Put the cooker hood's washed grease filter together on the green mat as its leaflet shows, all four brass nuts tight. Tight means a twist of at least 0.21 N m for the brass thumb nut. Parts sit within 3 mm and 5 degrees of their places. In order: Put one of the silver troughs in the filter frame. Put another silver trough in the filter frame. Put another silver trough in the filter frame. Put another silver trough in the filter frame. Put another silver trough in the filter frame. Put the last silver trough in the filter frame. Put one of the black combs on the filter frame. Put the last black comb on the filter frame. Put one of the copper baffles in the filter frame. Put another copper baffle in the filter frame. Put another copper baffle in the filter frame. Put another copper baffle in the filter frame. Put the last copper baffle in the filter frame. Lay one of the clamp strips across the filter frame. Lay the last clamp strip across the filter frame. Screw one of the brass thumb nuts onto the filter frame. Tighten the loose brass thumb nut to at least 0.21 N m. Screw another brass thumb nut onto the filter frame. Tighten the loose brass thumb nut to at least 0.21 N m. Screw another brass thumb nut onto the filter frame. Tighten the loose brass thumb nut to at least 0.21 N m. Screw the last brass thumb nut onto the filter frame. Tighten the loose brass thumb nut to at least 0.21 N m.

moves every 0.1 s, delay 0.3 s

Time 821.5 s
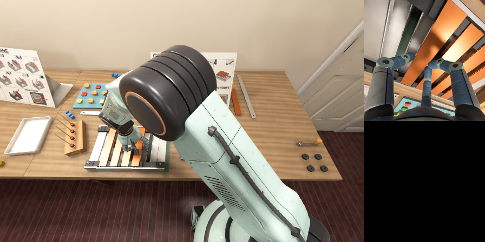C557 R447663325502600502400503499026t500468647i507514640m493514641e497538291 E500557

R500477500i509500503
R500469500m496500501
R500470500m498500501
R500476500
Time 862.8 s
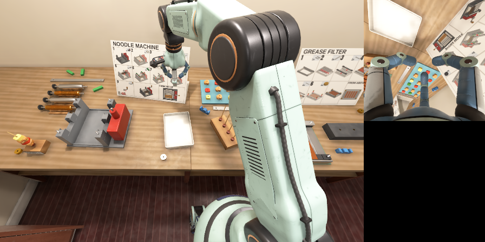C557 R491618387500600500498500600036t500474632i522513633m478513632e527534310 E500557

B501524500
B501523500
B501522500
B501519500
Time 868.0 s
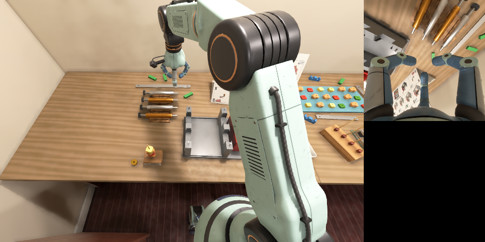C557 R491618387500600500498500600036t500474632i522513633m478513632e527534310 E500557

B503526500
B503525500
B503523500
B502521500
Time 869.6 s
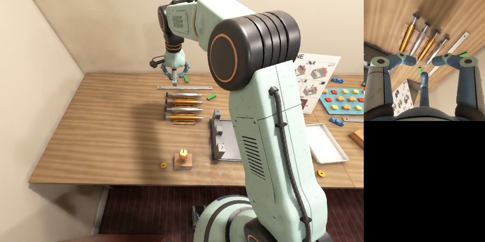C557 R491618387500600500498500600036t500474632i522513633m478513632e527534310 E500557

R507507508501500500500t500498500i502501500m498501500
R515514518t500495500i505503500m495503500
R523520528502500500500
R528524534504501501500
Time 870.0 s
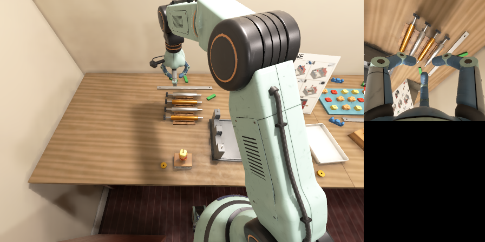C557 R491618387500600500498500600036t500474632i522513633m478513632e527534310 E500557

R531527537504501501500
R531526536504500500500
R531526537504500500500
R531524537504500500500
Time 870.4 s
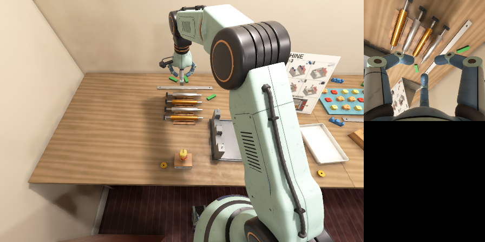C557 R498624396500600503498497600045t500469632i526515633m474515632e530541317 E500557

R533524539504501500500
R532523538504501501500
R527526532504500501500
R521529525504500500500
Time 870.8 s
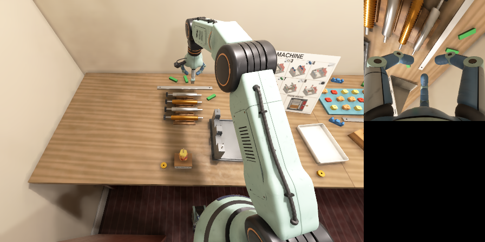C557 R513637414499600508499492600047t500469632i527516633m473516633e535556327 E500557

R511528514
R504524505
R500514501
R500505501501500500500
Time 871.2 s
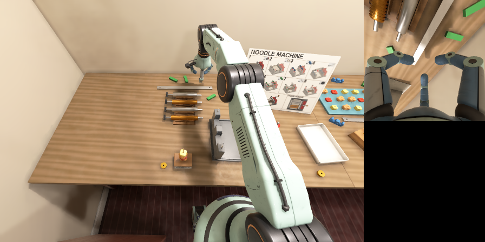C557 R524647427498599512500488599047t500469632i527516633m473516633e540576335 E500557

hold
hold
R509511501
R518522503
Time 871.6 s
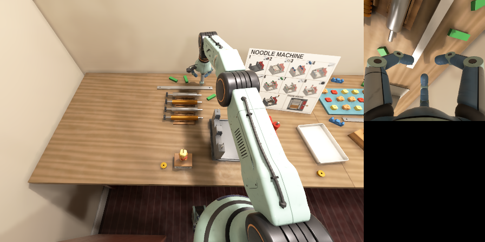C557 R525655430498599514500486599047t500469632i527516633m473516633e541581337 E500557

R519528503500499500500
R514527502
R507523501
R502519501501500500500
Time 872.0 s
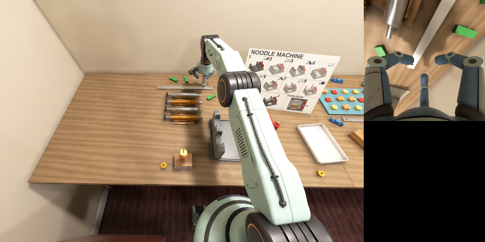C557 R529660431498599514500486599047t500469632i527516633m473516633e543583337 E500557

R500514501
R500510500
R500505500
hold
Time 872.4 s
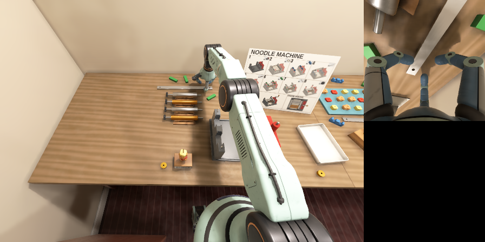C557 R533670431498599514499486599047t500469632i527516633m473516633e545590338 E500557

hold
R500501500t500505500i495497500m505497500
R500502500t500511500i490494500m510494500
Ri490494500m510494500
Rt500499501i492495500m508496500
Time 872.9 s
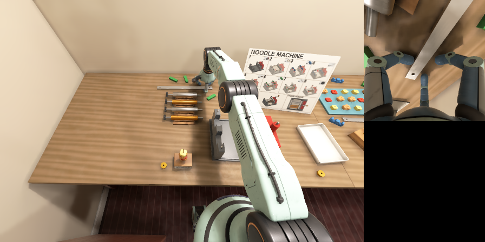C557 R533673432498599515499485599047t500469632i527516633m473516633e545591338 E500557

Rt500505496i492495493m508494493
Rt500514490i483489484m517489484
Rt500521486i479486478m521486478
Ri484486484m516486484
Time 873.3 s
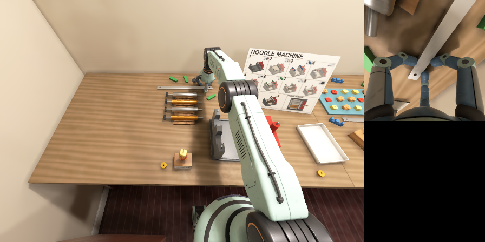C557 R533673432498599515499485599029t500475633i518511633m482512633e545591338 E500557

R500498500t500525485i488484490m511485491
R502496500t500525484i489484490m510484491
R511497500t500525483
R522498500t500525481i489483485m510483486
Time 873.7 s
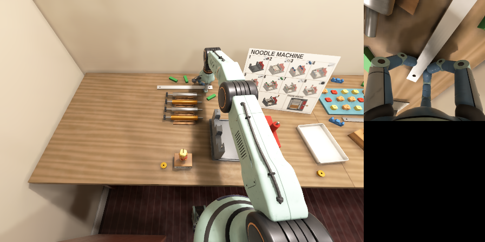C557 R533673431498599515499485599018t500475632i507511625m493511625e545591338 E500557

R528499500t500523482i490483486m509483487
R528499499t500523483i492483488m508483489
R527499499t500522484i493484489m506484490
R527499499t500523483i492483488m507483489
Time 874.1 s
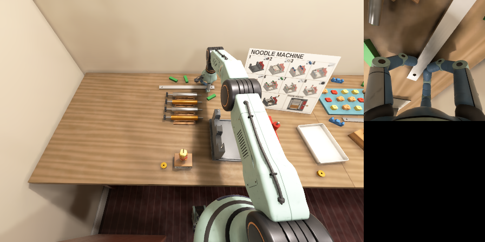C557 R538672431498599515499485599017t500476633i507511629m494511628e547589338 E500557

R528500499t500524481i491482486m508482488
R528500499t500524480
R528500497i491481486
R526500495
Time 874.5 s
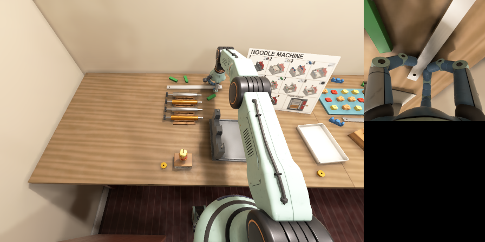C557 R550672431498599515499485599017t500476633i507511629m494511628e553587338 E500557

R522499493
R515499492t500525480i492481487m507481489
R508501495
hold
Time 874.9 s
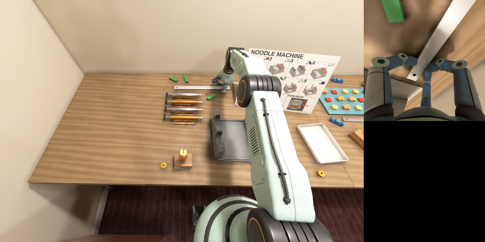C557 R562672431498599515499485599017t500476633i507511629m494511628e560585338 E500557

R500502500t500525479i493480487m506481489
hold
hold
Rt500521486i493486491m506486492
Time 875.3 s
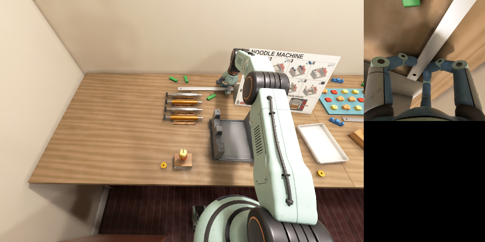C557 R566672429498599515499485599017t500476633i506511629m494511629e562582337 E500557

Rt500508496i498495498m502496498
Rt500499502i501500500m499500500
Rt500497505i503501500m497501500
Rt500497507i505502500m495502500
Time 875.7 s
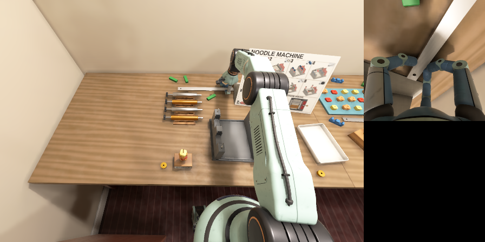C557 R566673429498599515499485599017t500476633i506511629m494511629e562582338 E500557

Rt500491507i517506501m484506502
Rt500486506i516505503m484504503
Rt500484503i513503502m487503502
Rt500484502i506500501m493501501
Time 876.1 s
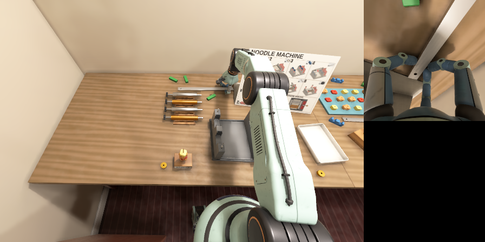C557 R566672429498599515499485599021t500475636i509512630m491512629e562582338 E500557

Rt500487501
Rt500489501i502500501m498500501
Rt500489502
Rt500490502
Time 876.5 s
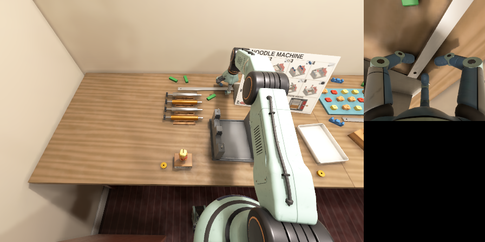C557 R566671429498599515499485599045t500468637i525516632m475516632e562582338 E500557

hold
hold
R500502499t500494502
R500498499
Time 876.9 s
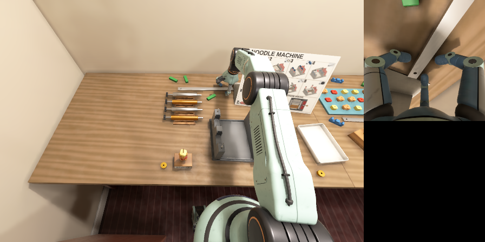C557 R566672429498599515499485599051t500462636i527516633m473516633e562582338 E500557

R500490499t500496502
R496483500t500499501
R481479500499500500500t500505501
R464480499t500508499
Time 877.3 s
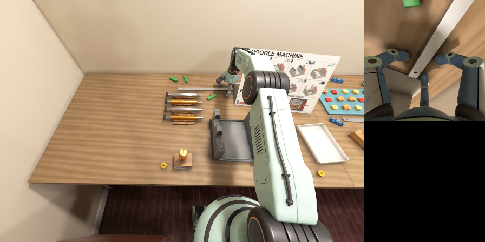C557 R566671428498599514499486599055t500457637i527516633m473516633e562581337 E500557

R456480500498500499500t500510495
R455481500497500499500t500508496
R455486500
R455492499498500500500
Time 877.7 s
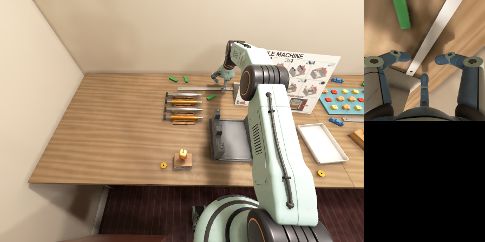C557 R558663428498599514499486599052t500461638i527516633m473516633e557575336 E500557

R454494500498500500500
R458496500498500500500t500500499
R475497500
hold
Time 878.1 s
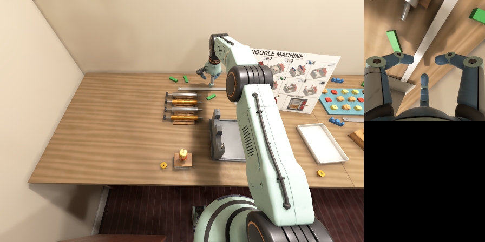C557 R536656427500599510499490599047t500469634i527516633m473516633e547576336 E500557

R500500500
hold
R502502500
R510512502500499500500
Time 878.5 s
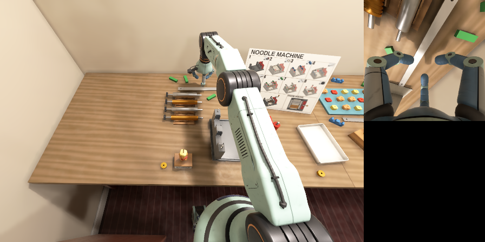C557 R527655427500600509499491600047t500468633i527516633m473516633e541580337 E500557

R517522505
R518527505
R514527504501500500500
R507523502
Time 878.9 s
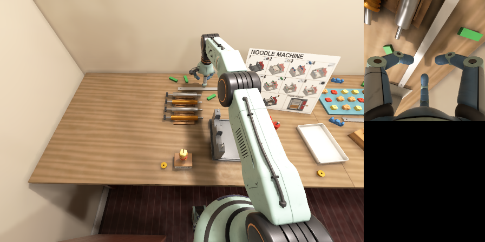C557 R530659428500600509498491600047t500468633i527516633m473516633e542582337 E500557

R502519500
R500515500
R500510500
R500506500
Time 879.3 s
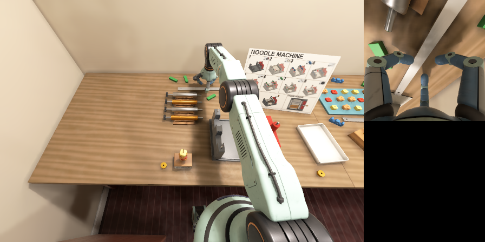C557 R535670429499600509498491600047t500469633i527516633m473516633e545591338 E500557

hold
hold
R500502501
R500503501
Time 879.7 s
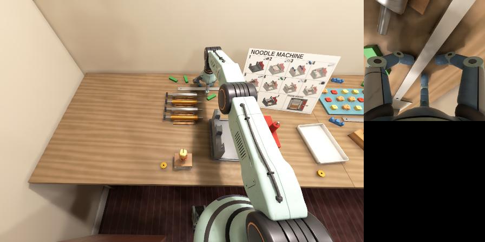C557 R535673429500600509498491600047t500469632i527516633m473516633e545594339 E500557

hold
R500503500
hold
hold
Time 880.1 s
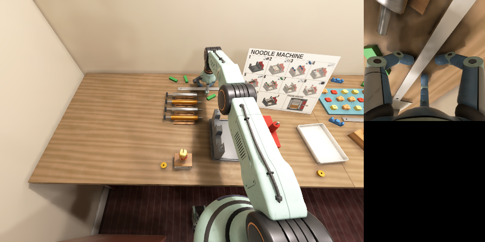C557 R535673429500600509498491600047t500469632i527516633m473516633e545595339 E500557

Rt500504502i495496500m505497500
Rt500510501i490493500m510494500
Ri489494500m510493500
R500503502t500502501m508495500
